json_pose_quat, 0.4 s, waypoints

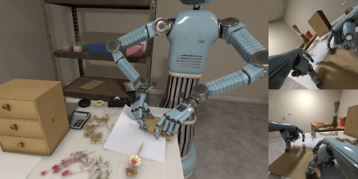R 406 -210 15, 21 61 -76, 95 -31 1, 47, tips 16 40 127, 16 138 127, 7 69 82, -9 63 72, -20 61 62. L 499 -127 33, 8 -8 -99, -67 74 -11, 47, tips 17 -40 127, 16 -138 127, 7 -69 81, -9 -62 72, -21 -61 62. Camera 1050 -206 493, -90 -12 -42, -15 99 3
{"right": {"position": [0.406, -0.210, 0.015], "rotation": [0.199, -0.759, -0.553, -0.281], "gripper": 0.047, "thumb": [0.016, 0.040, 0.127], "index": [0.016, 0.138, 0.127], "middle": [0.007, 0.069, 0.082], "ring": [-0.009, 0.063, 0.072], "little": [-0.020, 0.061, 0.062]}, "left": {"position": [0.499, -0.127, 0.033], "rotation": [0.022, -0.358, 0.932, -0.049], "gripper": 0.047, "thumb": [0.017, -0.040, 0.127], "index": [0.016, -0.138, 0.127], "middle": [0.007, -0.069, 0.081], "ring": [-0.009, -0.062, 0.072], "little": [-0.021, -0.061, 0.062]}}

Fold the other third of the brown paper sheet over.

{"right": {"position": [0.405, -0.210, 0.010], "rotation": [0.201, -0.760, -0.553, -0.276], "gripper": 0.046, "thumb": [0.015, 0.040, 0.127], "index": [0.016, 0.137, 0.128], "middle": [0.007, 0.069, 0.081], "ring": [-0.010, 0.063, 0.072], "little": [-0.020, 0.061, 0.063]}, "left": {"position": [0.500, -0.126, 0.023], "rotation": [0.031, -0.358, 0.930, -0.077], "thumb": [0.016, -0.040, 0.127], "ring": [-0.009, -0.063, 0.072], "little": [-0.020, -0.061, 0.062]}}
